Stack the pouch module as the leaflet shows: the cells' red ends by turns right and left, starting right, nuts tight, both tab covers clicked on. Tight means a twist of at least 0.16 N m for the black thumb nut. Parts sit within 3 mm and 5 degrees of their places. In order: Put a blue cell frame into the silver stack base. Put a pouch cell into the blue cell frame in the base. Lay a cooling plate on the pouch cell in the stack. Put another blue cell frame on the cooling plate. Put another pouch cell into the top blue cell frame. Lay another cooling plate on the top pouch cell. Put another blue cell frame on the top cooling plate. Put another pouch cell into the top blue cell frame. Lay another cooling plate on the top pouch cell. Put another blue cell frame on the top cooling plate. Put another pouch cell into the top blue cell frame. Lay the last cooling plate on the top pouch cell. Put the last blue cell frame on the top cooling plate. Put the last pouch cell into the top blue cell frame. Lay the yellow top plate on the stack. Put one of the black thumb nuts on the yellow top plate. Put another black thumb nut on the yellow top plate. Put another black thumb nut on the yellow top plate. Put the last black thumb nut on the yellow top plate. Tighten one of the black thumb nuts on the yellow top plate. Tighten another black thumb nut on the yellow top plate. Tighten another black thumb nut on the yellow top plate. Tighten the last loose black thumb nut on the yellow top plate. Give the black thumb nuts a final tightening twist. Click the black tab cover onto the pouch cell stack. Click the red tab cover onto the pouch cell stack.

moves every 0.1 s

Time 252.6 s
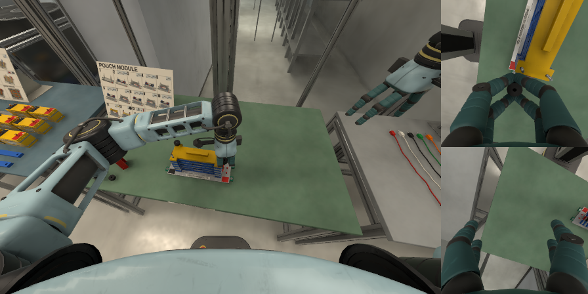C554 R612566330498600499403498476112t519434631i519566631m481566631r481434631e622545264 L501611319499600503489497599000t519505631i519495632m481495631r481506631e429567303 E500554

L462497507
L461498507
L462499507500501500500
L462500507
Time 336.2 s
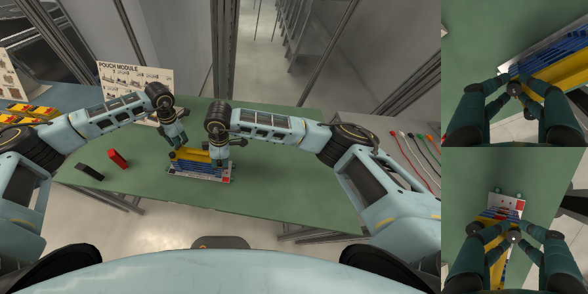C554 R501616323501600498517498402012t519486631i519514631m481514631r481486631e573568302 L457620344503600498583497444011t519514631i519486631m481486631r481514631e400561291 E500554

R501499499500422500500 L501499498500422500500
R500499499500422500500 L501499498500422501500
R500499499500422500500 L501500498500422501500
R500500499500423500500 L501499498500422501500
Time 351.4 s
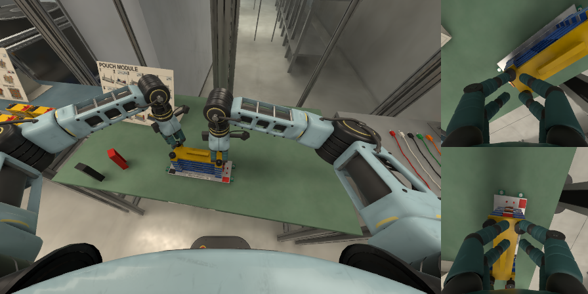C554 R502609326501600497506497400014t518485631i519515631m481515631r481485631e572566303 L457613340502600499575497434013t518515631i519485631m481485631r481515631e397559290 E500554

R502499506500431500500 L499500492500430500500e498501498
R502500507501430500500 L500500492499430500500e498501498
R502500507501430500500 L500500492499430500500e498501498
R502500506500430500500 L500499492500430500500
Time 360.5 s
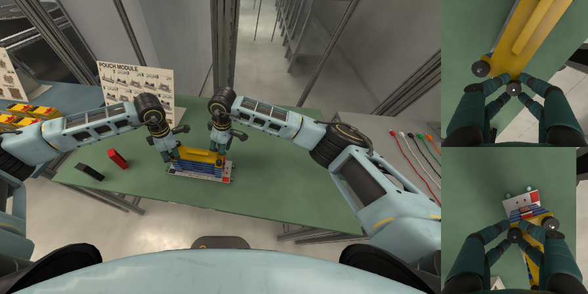C554 R505615337500600498465498406012t519486631i519514631m481514631r481486631e570569302 L455619329502600498548497412012t519514631i519486631m481486631r481514631e391558284 E500554

R501499499500423500500 L501499498500421500500
R501499499500423500500 L500499499500422501500
R501500499500423500500 L500499499500422501500
R501499499500422500500 L501499499500422500500
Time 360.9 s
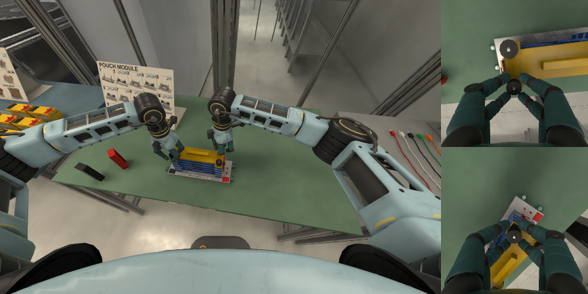C554 R503615339502600498549498413012t519486631i519514631m481514631r481486631e571566303 L454619330503600500598497482012t519514631i519486631m481486631r481514631e392560284 E500554

R501499499500422500500 L501500499500422500500e502503501
R501499500500422500500e500495501 L501500499500422500500
R501499499500423500500 L501500499500421501500
R501500499500423500500 L501500499500421501500
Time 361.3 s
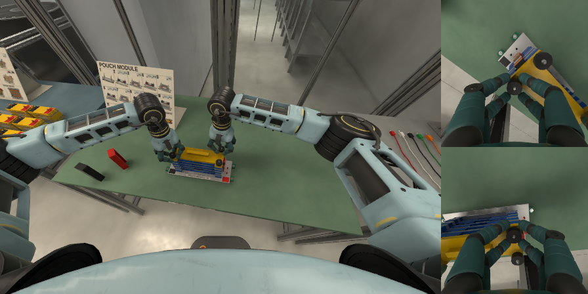C554 R500615339503600500598497482012t519486631i519514631m481514631r481486631e571564304 L453619330502600502576497565012t519514631i519486631m481486631r481514631e392561284 E500554

R501499499500423500500 L501500499500421501500
R501499499500422500500 L501500499500422500500
R501500499500422500500 L501500499500422500500e501503500
R500499499500422501500 L501500499500422500500
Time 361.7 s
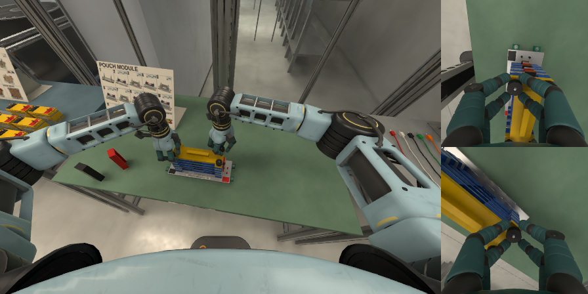C554 R499615337502600502576497564012t519486631i519514631m481514631r481486631e571561304 L452619329499600502498498600012t519514631i519486631m481486631r481514631e392563283 E500554

R500499499499423500500 L500499499500422500500
R500499498499423500500 L500499499500422500500
R500499499500423500500 L500499499500422500500
R501499499500422500500t500506500i500495500m500495500r500506500 L500500499500421500500t500495500i500505500m500505500r500495500
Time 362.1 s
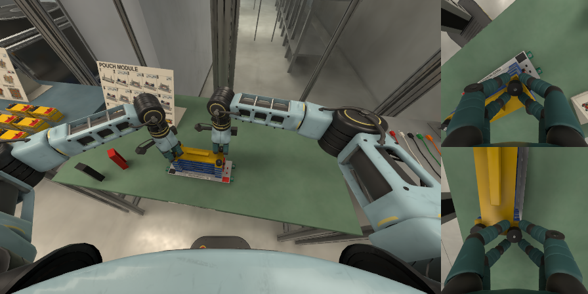C554 R499615334500600502500498600012t519486631i519514631m481514631r481486631e571559305 L452619328498600501421498562012t519514631i519486631m481486631r481514631e392564283 E500554

R501499499500422500500 L501500499500421501500
R501500499500426500500t500506500i500495500m500495500 L502500499500426500500t500494500m500505500r500495500e502503501
R501500499500447500500t500506500i500495500m500495500r500506500 L502500498500446500500t500494500i500505500m500505500r500495500
R501500499500470500500i500495500m500495500r500505500 Lt500495500i500505500m500505500r500495500
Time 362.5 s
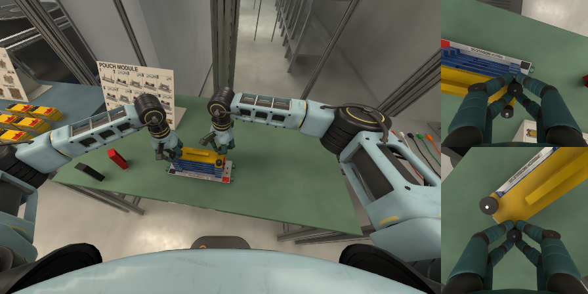C554 R501615333498600501427498569000t519493631i519509631m481508631r481492631e571558305 L454619327498600499401498485000t519507631i519491631m481491631r481508631e392566283 E500554

Rt500502499i500498499m500498499r500503499 Li500505500m500505500r500496500
Rt500507497i500490496m500490496r500510496 Lt500496498i500505498m500506498r500495498
Rt500508496i500488495m500489495r500511495 Lt500492496i500511495m500512494r500489495
R501499499t500506497i500491496m500491496r500509496 Lt500489494i500516492m500516491r500484492
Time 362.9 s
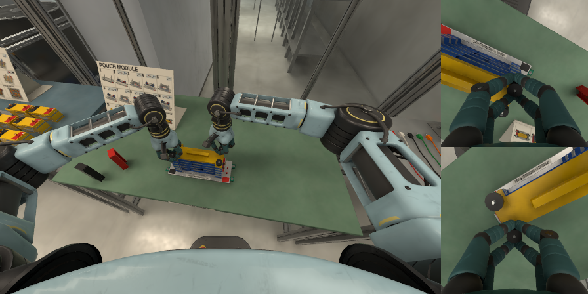C554 R501615333498600501420498561000t519495631i519507631m481506631r481494631e571558305 L454619327498600499403498475000t519505631i519493631m481494632r481506631e392566283 E500554

Lt500488494i500518491m500518490r500482491
R501499499500514500500 L501499498500513500500
R501499499500537500500 L502498498500537500500m500515492
R501499499500558500500 L502498498500559500500
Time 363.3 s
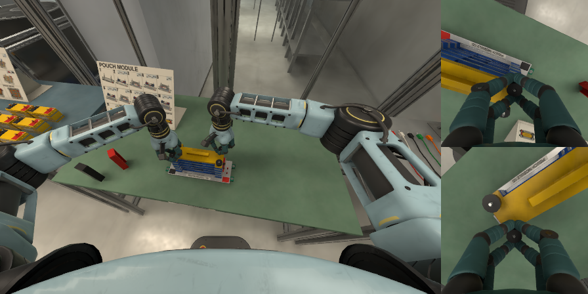C554 R501615333498600501430498571000t519494631i519506631m481506631r481494631e571558305 L453620327498600499401498488000t519504631i519494631m481497630r481504631e392566283 E500554

R501499499500571500500t499507497i500491496m500491496r500510495 L502498498500572500500
R501499499501575500500t499508497i500489495m500489495r500511495 L502498498500577500500
R502499498501577500500t499510496i500487494m500487494r500513494 L501499498500579500500
R502499498501577500500t500511495i500486493m500486493r500515493e499509499 L501499498500579500500
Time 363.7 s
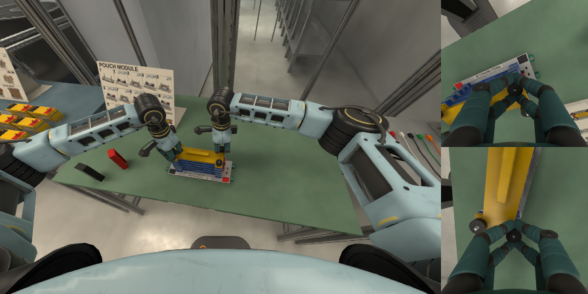C554 R499615334500600502504498600000t519495631i519506631m481506631r481495631e571559304 L453619328498600501424498564000t519502630i519495631m481498630r481506632e392564283 E500554

R502499498500578501500t500512495i500484492m500484492r500516492 L501499499500579500500r500482490
R501499499500578501500t500512494i500483491m500483491r500517491 L501499499500579500500e500492503
R502499498500578500500 L501498499501579500500
R502500499500578500500 L501499499501578500500
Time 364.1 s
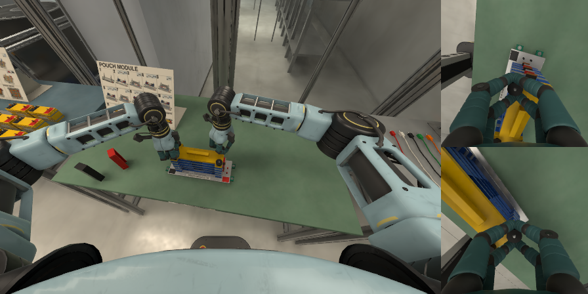C554 R499615337501600501579498561000t519495631i519506631m481506631r481495631e571562304 L452619329500600502502498600000t519501629i519494631m481498630r481508632e392562283 E500554

R501500499500578500500 L501499498501578500500
R501500499500578500500 L501499498500578500500
R501499499500577500500 L501498498500579500500i500518490
R501499499500577499500 L502499499500579500500
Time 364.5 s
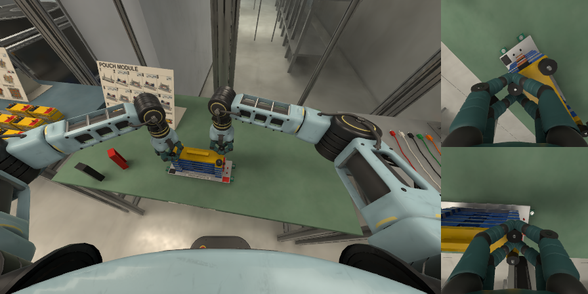C554 R501615339502600500598498478000t519495631i519506631m481506631r481495631e571564304 L453619330502600502579498562000t519502630i519492632m481498630r481508632e392561284 E500554

R502499499500577499500 L502499499500579500500
R502499499500578500500 L502499499500578500500
R502499499501578500500 L502499499500578500500
R502499499500578500500 L502499498500578500500
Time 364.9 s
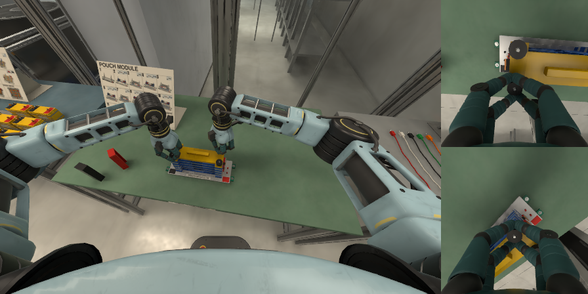C554 R503615339501600498546498411000t519495631i519506631m481506631r481495631e572566303 L455619330502600500598498478000t519502630i519491632m481497630r481508632e392560284 E500554

R501499499500578500500e496512497 L502499498500579500500e500494501
R501499499500578500500 L501499498500579499500
R501499499500578500500 L501499498500579499500t499491496
R501499499500577500500 L501499499500578500500
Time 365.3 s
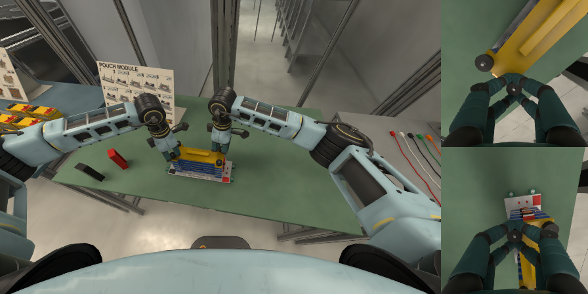C554 R505615336499600498460498408000t519495631i519506631m481506631r481495631e571570302 L455619328502600498545497411000t519502630i519491632m481497630r481508632e392559284 E500554

R501499499500577500500 L501499499500578500500
R501499499500577500500 L501499499500578500500t499492496i500519490m500514493
R501499499500578500500 L501499499500578500500m500513493r500482490
R501500499500565500500t500510495i500485492m500485492r500514492 L501500499500565500500t500494496i500516491m500511494r500484491
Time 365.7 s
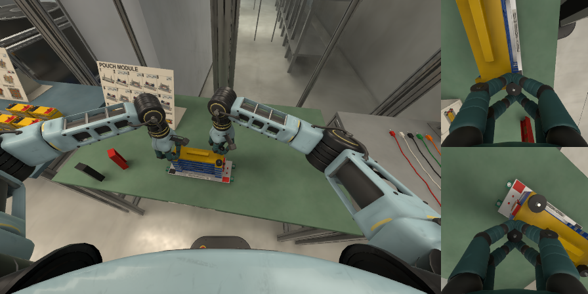C554 R504615334498600499404498471000t519495631i519506631m481506631r481495631e569574301 L455619327500600497459497409000t519502630i519491632m481497630r481508632e391558284 E500554

R501500499500542500500t500502497i500494496m500494496r500505496 L502500499500542500500t500501499i500508495m500502498r500493495
Rt499494499i500504499m500504499r500495499 Lt500509500i500498498m500492500r500503498
R502500499t499491500i500508500m500508500r500491500 L502500498t499511501i500494499m500489501r500506499
Ri500508501 Lt499509502m500490502r500505500
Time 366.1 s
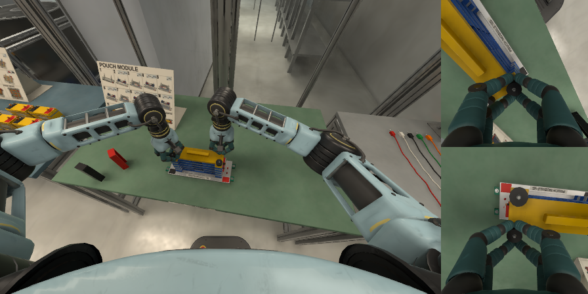C554 R503615333498600500400498507002t519490630i519508630m481509630r481492630e569575300 L454619327499600498429497429003t519509630i519490630m481493629r481510630e392558284 E500554

Ri500507502 Lm500491502
R501500499 Lm500493502
Ri500501500 Lm500496501
Lm500499500
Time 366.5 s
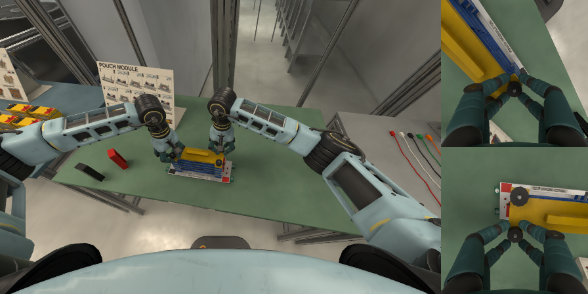C554 R503616333498600500400498508012t518486631i519514631m481514631r481486631e569575300 L454619327499600497429497429012t518514631i519486631m481484631r481513631e391558284 E500554

Lm500501500
hold
hold
R501499499500476500500 L500500499500476500500m500501500e501499501
R501500499500451500500 L500500499500451500500
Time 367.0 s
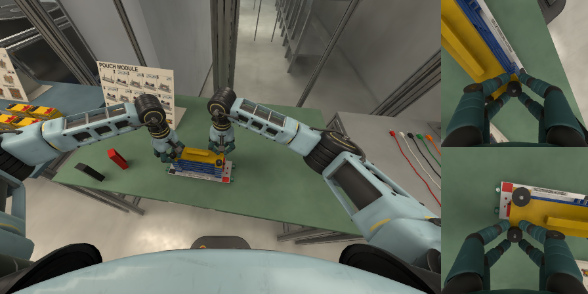C554 R503616334498600499400498495012t518486631i519514631m481514631r481486631e569575300 L455620327499600497439497421012t518514631i519486631m481485631r481513631e391558284 E500554

R501500499500432500500 L500499499500432500500
R501499499500426500500 L500499499500425500500
R501499499500424500500 L501499499500423501500
R501499499500423500500 L501499499500422501500
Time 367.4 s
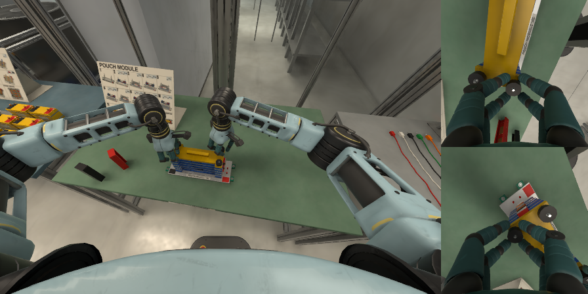C554 R505616336499600498436498423012t518486631i519514631m481514631r481486631e570571302 L455620328501600497517497402012t518514631i519486631m481486631r481514631e391559284 E500554

R501500498500422500500 L501499499500421500500e501501501
R501500498500422500500 L501500499501421500500
R501499498500422500500 L501499499501422500500
R501499499500423500500 L501499498500422501500
